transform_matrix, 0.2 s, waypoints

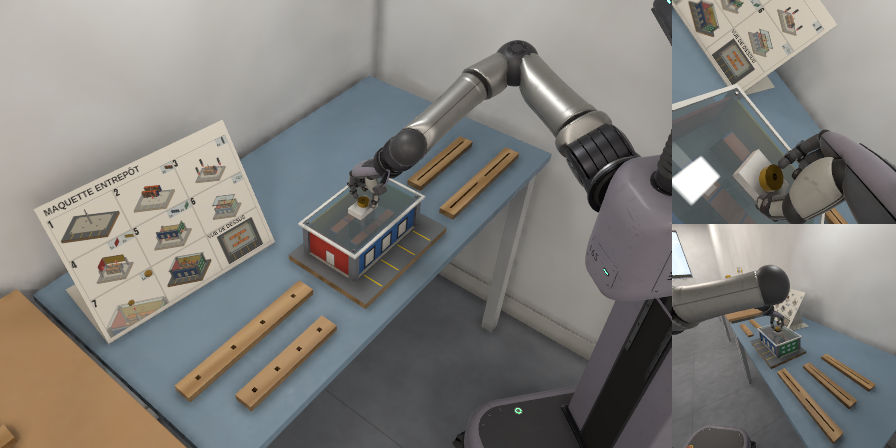R 451 -374 868, -1 1 -100, 62 -78 -2, 22, tips 12 15 104, 12 63 105, 6 37 61, -8 34 54. Base. Camera 697 658 1809, -13 -71 -69, -98 18 -1
matrix: 0.782 0.623 -0.012 0.451 0.623 -0.782 0.013 -0.374 -0.001 -0.017 -1.000 0.868; gripper: 0.022; thumb: 0.012 0.015 0.104; index: 0.012 0.063 0.105; middle: 0.006 0.037 0.061; ring: -0.008 0.034 0.054
base: 0.000 0.000 0.000

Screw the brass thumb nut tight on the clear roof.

matrix: 0.310 0.951 -0.007 0.452 0.951 -0.310 0.007 -0.371 0.004 -0.009 -1.000 0.867; index: 0.012 0.062 0.105; middle: 0.006 0.037 0.062; ring: -0.008 0.034 0.055
base: 0.000 0.000 0.001
